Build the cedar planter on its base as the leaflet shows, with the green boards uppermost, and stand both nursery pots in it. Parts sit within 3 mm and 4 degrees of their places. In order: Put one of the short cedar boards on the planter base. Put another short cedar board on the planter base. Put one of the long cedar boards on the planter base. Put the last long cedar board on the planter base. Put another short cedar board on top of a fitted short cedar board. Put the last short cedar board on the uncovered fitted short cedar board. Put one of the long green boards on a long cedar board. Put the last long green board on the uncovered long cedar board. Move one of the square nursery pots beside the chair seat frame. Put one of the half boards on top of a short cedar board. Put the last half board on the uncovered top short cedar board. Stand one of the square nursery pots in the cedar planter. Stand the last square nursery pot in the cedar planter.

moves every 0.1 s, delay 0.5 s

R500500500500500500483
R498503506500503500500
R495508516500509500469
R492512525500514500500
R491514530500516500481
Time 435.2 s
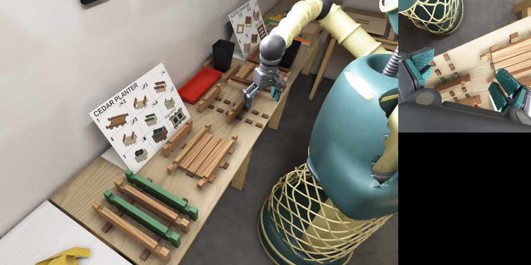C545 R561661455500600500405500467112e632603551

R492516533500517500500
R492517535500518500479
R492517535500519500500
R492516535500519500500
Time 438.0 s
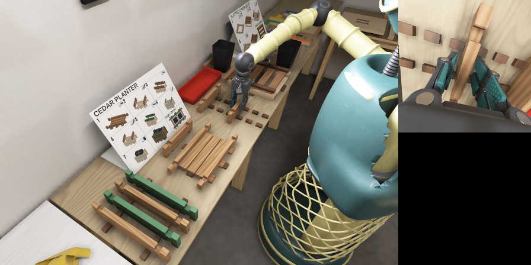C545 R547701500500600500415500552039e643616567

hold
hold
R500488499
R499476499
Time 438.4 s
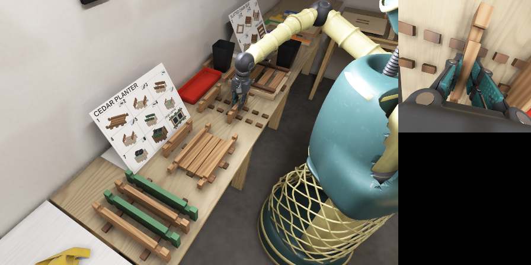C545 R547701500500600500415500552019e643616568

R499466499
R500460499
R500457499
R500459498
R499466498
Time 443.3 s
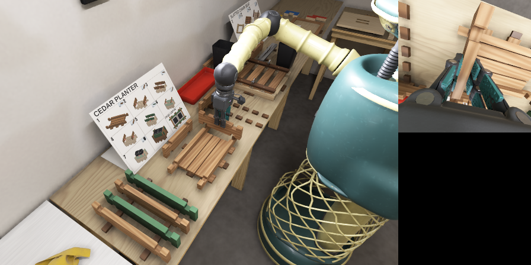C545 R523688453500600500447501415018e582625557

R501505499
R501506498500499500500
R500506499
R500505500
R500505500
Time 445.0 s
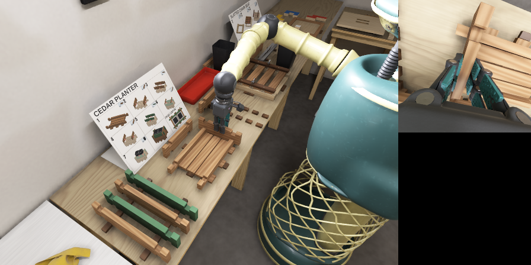C545 R523696453500600500448500415018e581629557

R500504500
R500504500500500500500
R500500500
hold
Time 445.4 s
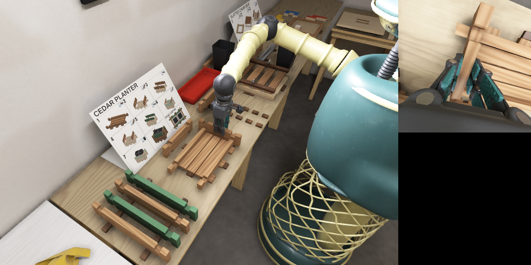C545 R523699453500600500448500415018e581630557

hold
hold
hold
hold
R500500500500500500520
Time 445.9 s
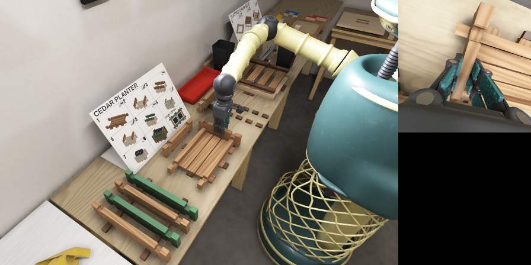C545 R523699453500600500448500415018e581630558

R500501500
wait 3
R501490501
R502475503500501500508
R504471510500503500500
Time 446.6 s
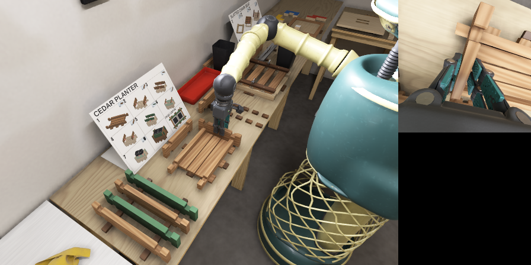C545 R523699453500600500448500415033e581630558

R506477520500505500500
R509486532500508500500
R515493542500510500500
R520497548500511499500
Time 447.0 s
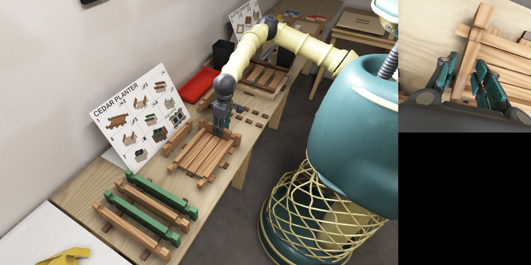C545 R523697453500600500448500415039e581629558

R520498551500512499500e536501539
R519499552500512500500e539502538
R519499552500512500500e541501536
R519499552501512499500e541501533
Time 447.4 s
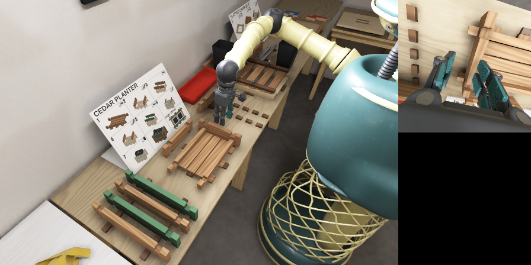C545 R526687464500600500440500420047e591623569

R518499551501512499500e541501530
R518500550500512499500e542502528
R518498551500512499500e544503527
R519498552501511499500e544503524
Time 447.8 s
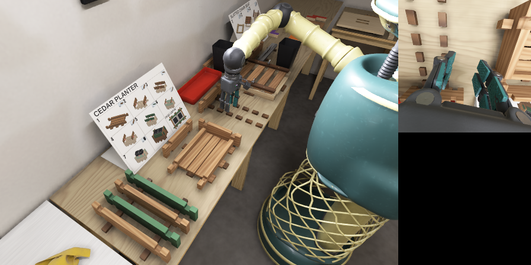C545 R535686487499600499426499432047e609623586

R518498552501511500500e545503522
R518497552500512500500e547502520
R519497551500512499500e546504518
R520498551501512499500e544505515
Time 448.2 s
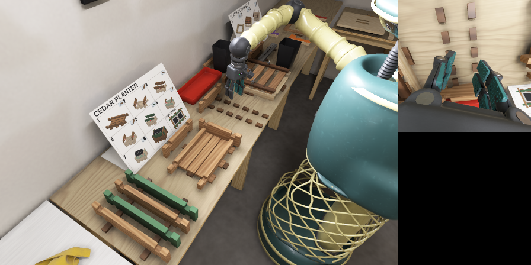C545 R543686510500600499415499447047e628624599

R518500551501512500500e543506513
R518500550501512500500e541507511
R518499551501512499500
R517499553501512499500
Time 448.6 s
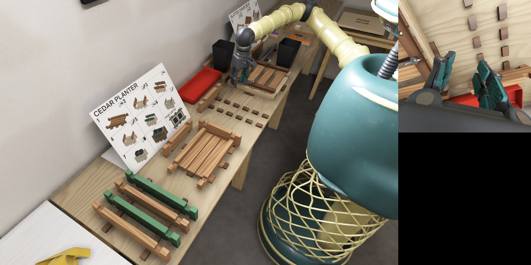C545 R551685533500600499407499463047e649626608

R516499554500512500500
R517499553500512500500
R519499553501512500500e535510504
R519499552501511500500
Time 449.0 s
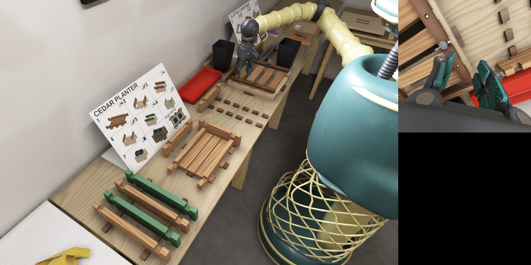C545 R559685553500600500402500479047e663629612

R519499551501512500500
R519498551501512500500
R520498550501512499500
R521498551501512499500e523506499
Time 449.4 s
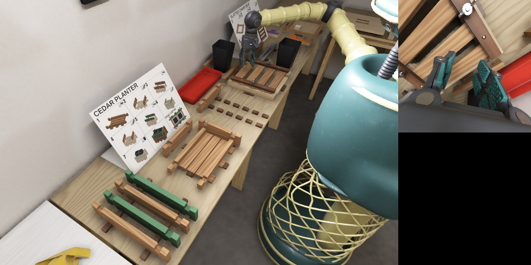C545 R567684579500600499400500499047e684632616

R520496550501512500500e521507499
R520496550501512500500e519507499
R520497550501511500500
R519500548501511500500
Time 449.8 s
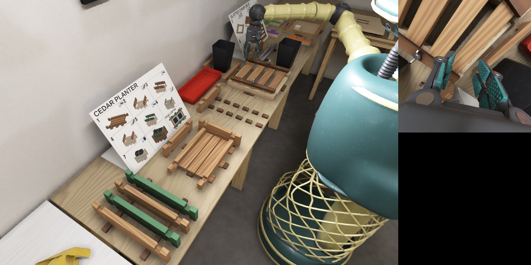C545 R575684600500600499401500515047e694634616

R518501548501512500500
R515504542501510500500
R511507535501508500500
R506506522501505499500
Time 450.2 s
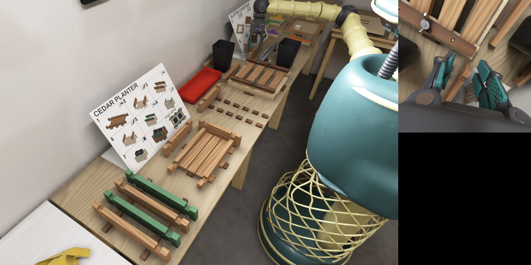C545 R584683623500600500406500533047e704637615

R502503508
hold
hold
hold
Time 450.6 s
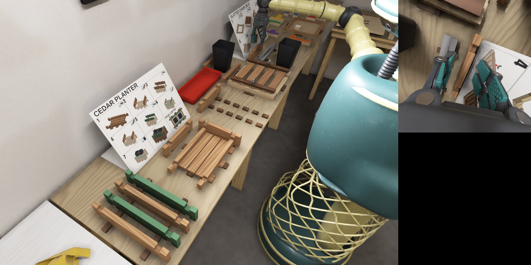C545 R593684645500600499413500550047e709639615

hold
hold
R499498499
hold
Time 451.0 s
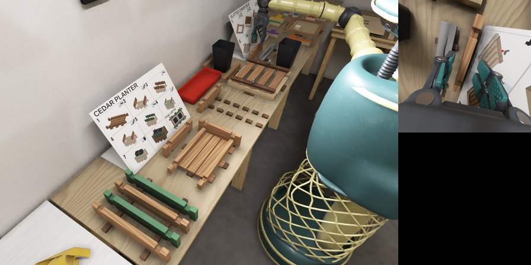C545 R594686650500600500415500552047e709639615

R499499499
hold
hold
R499510500500501500492
R498521500
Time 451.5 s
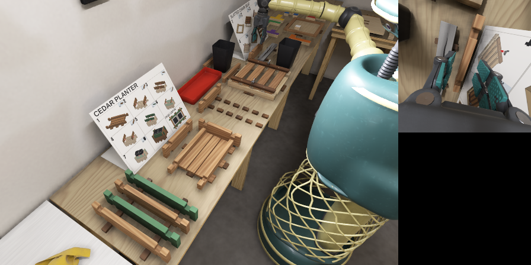C545 R594686649500600500415500552047e709639615

R498527500
R499527500
R500521500
R500515500
R500508499
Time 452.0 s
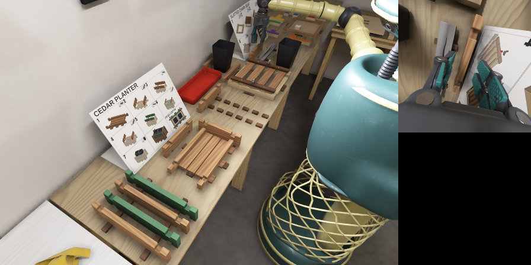C545 R594689649500600500415500553039e708640615

R500502499
hold
R500499500500500500461
hold
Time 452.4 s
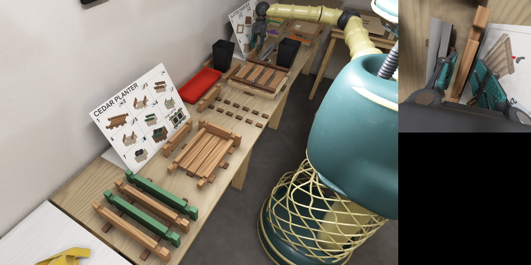C545 R593699650501600500415500553039e708642615

hold
hold
hold
hold
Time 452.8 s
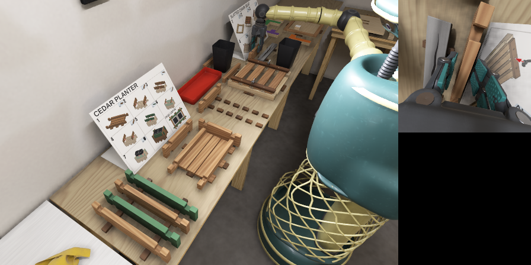C545 R593701650500600500415500553039e709643615

hold
hold
R499485497e500500500
R499470495
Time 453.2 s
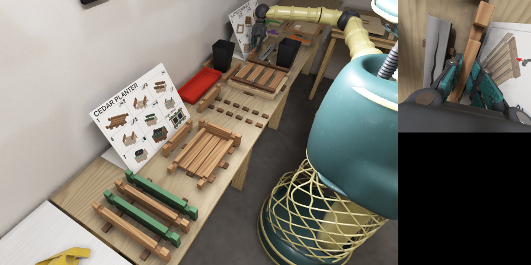C545 R594701650500600500415500553018e709643615

R498460487
R497457478
R495460469500500500500
R494463462
R494466459
R494467457
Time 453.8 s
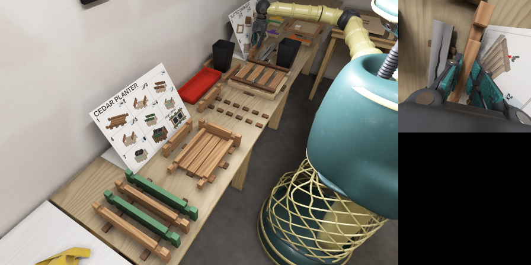C545 R593690647500600500415500553018e709640615

R492469456e493489499
R491470456e489491500
R492471457e489488499
R493470459
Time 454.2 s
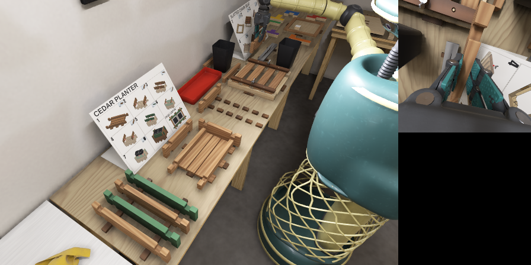C545 R591676634500600501415499553018e709636614

R494475465
R495482474
R497491486
hold
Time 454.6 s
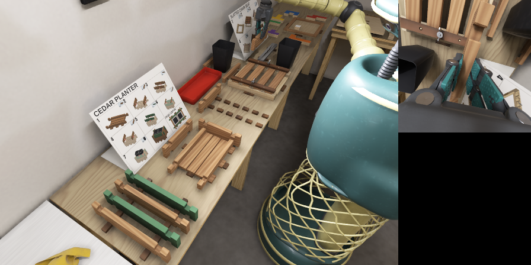C545 R588662616500600501415499553018e706631614

hold
hold
hold
B500500505
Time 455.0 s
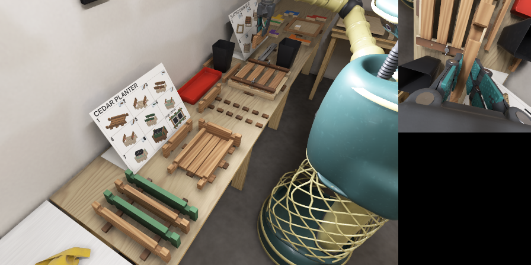C545 R586652602500600501415500553018e702625613

B500500513
B500500522
R498499498 B499500532
R498499498 B499500541
B500500548
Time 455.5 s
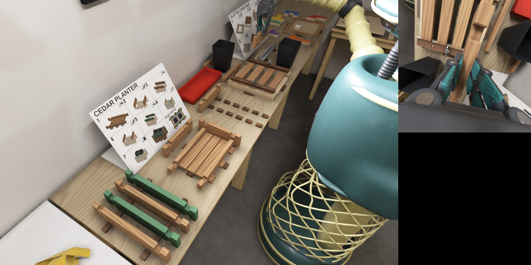C545 R586652602500600500415500553018e701625613

R498499499 B500500555
B499500562
B499500568
R500499498 B499500573
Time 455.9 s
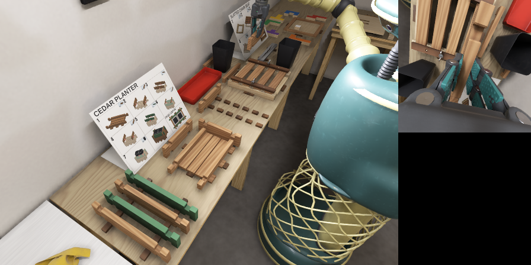C545 R573653595500600500411500546018e684625615

B499500576
B499500578
R500499499 B499500580
R500499498 B499500581
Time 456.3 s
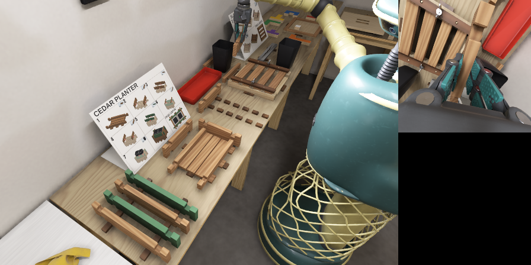C545 R545652575500600500405500530018e650625615

B499500580
B499500578
B499500574
R501499500 B499500570
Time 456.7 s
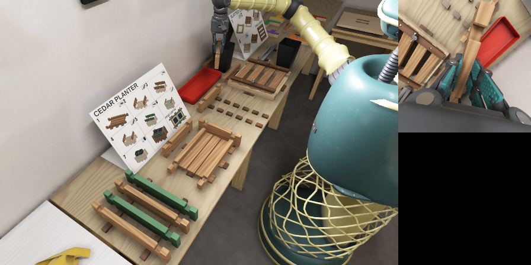C545 R516653543500600500400500507018e607624605

B499500564
B499500558
R501499500 B500500551
B500500544
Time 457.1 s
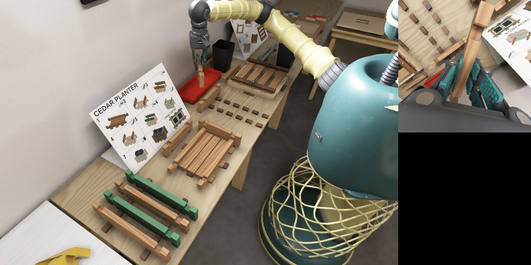C545 R496653507500600500401500485018e577624591

B499500535
R501499501 B499500527
B500500517
R501499502 B500500508
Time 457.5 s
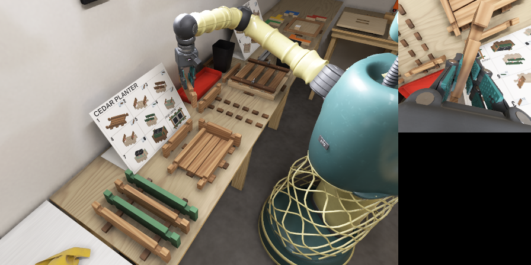C545 R485653471500600500406500466018e548624569

hold
hold
hold
hold
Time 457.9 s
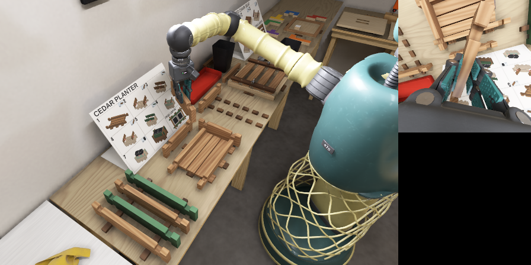C545 R482652449500600500411500455018e532625554

R502507487500496500500
R504515473500491500500
R505522462500488500500
R506524456500486500500
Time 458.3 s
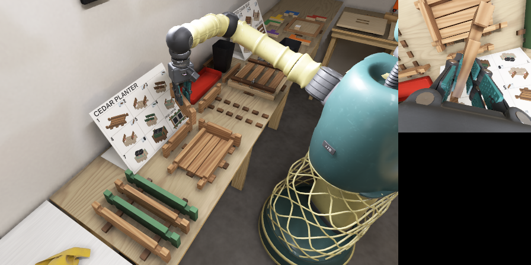C545 R482652449500600500411500454018e532625554

R508525453500485500500
R510526451500485500500e479505466
R509527451499485501500
R507528453499486501500
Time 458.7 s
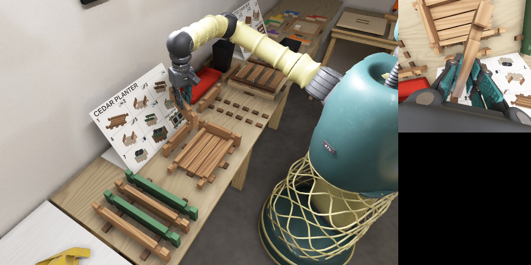C545 R483657441500600500416500446018e528624547

R507528456499486500500
R506529461500487500500
R505530473500492500500
R503528484499496500500
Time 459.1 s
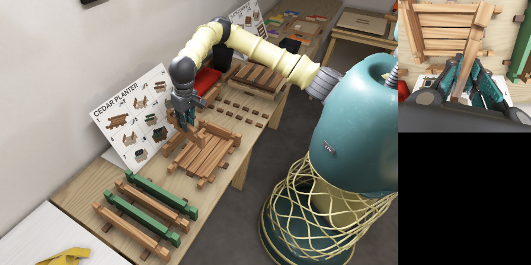C545 R486667423500600501428501431018e521625536

R501517494e496511496
R500505499
hold
hold
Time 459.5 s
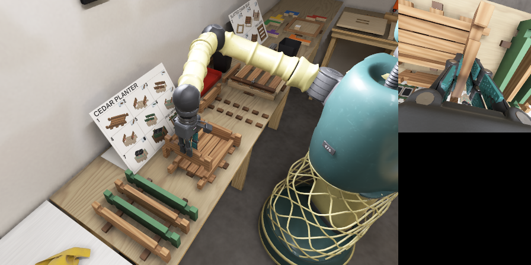C545 R489680404500600501444501417018e514627521

hold
hold
R500499501
R500499501
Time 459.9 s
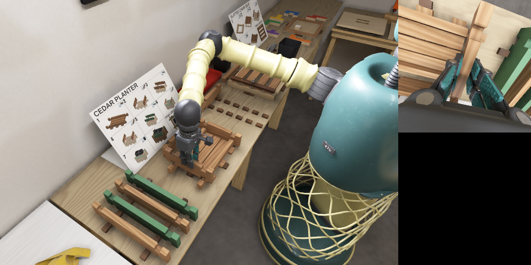C545 R490688399500600500447500415018e512631518

hold
R500500500
hold
hold
R500502499
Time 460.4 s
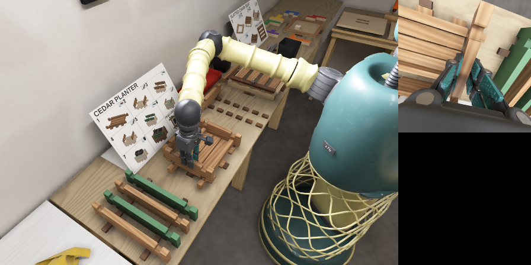C545 R490688400500600500447500415018e512631518

R500504499
R500506500500499500500
R500506501
R500505500
R500505499
R500505499
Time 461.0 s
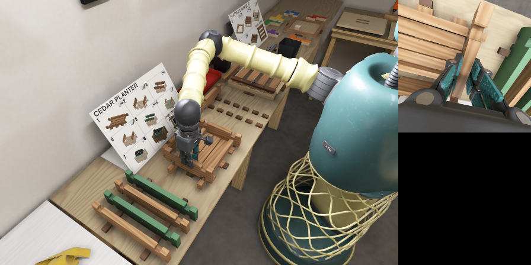C545 R490688400500600500447500415018e512631518

R501505500
R501505500
R500505500
R500505500
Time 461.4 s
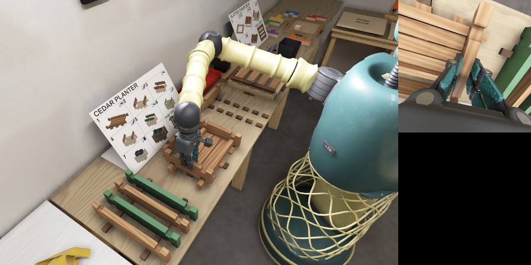C545 R489691400500600500448500415018e511632518

R500505500
R500506499
R500505499
R500505499
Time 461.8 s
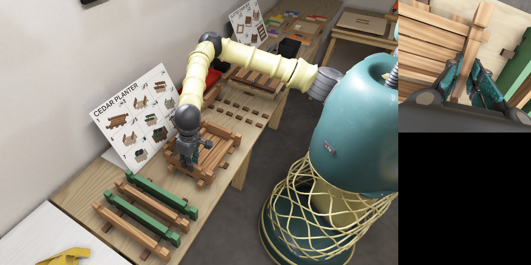C545 R489693400500600500448500415018e511633518

R500505499
R500505500
R500503500
hold
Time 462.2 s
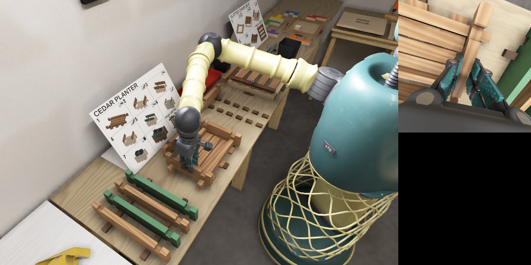C545 R489696400500600500448500415018e511634518

hold
R500500500500500500500
hold
hold
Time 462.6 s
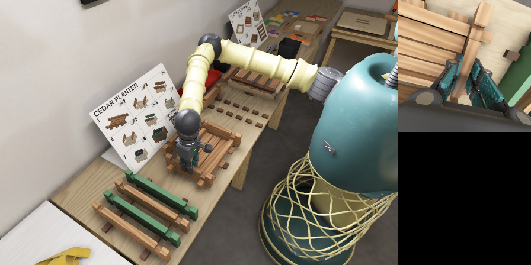C545 R489698400500600500448500415018e511635518

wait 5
R500500500500500500520
hold
hold
hold
R501499499
R500490499
R499479498500500500508
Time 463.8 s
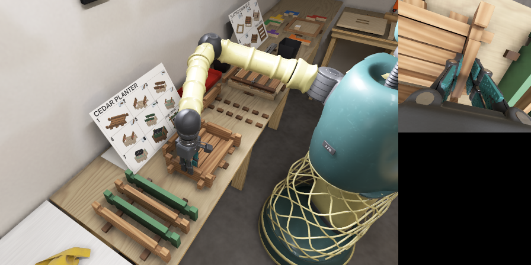C545 R489698400500600500448500415027e511635518

R496476489
R492479478
R486486465
R481493456
